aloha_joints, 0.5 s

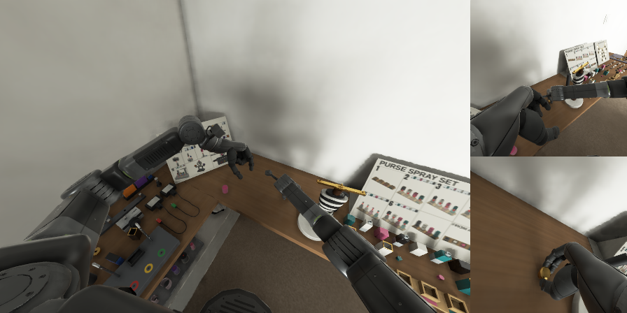R joints 50 1 -59 39 5 -64 81, 614 -117 785, 0 0 -100, 82 -57 0, 19, tips 15 29 124, 24 64 125, 5 61 124, -10 40 61, -21 40 55. L joints 54 45 -46 110 84 -67 32, 434 84 1106, -28 -47 -84, -86 52 0, 23, tips 15 -21 125, 15 -73 126, 6 -43 74, -10 -40 66, -21 -39 60. Torso joints 397. Base. Head 15 42. Camera 74 23 1496, 72 19 -66, 26 -97 0
[0.948, 0.790, -0.796, 1.922, 1.466, -1.168, 0.550, 0.23, 0.015, -0.021, 0.125, 0.015, -0.073, 0.126, 0.006, -0.043, 0.074, -0.010, -0.040, 0.066, -0.021, -0.039, 0.060, 0.872, 0.023, -1.030, 0.677, 0.090, -1.120, 1.418, 0.19, 0.015, 0.029, 0.124, 0.024, 0.064, 0.125, 0.005, 0.061, 0.124, -0.010, 0.040, 0.061, -0.021, 0.040, 0.055, 0.397, 0.000, 0.000, 0.000, 0.264, 0.724]

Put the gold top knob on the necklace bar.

[0.950, 0.790, -0.796, 1.922, 1.467, -1.169, 0.550, 0.24, 0.015, -0.020, 0.125, 0.015, -0.072, 0.126, 0.006, -0.043, 0.074, -0.010, -0.040, 0.066, -0.021, -0.039, 0.060, 0.969, 0.052, -1.050, 0.815, 0.227, -1.170, 1.200, 0.04, 0.017, 0.047, 0.118, 0.022, 0.054, 0.122, 0.005, 0.053, 0.121, -0.010, 0.041, 0.057, -0.021, 0.041, 0.051, 0.396, 0.000, 0.000, 0.000, 0.266, 0.724]
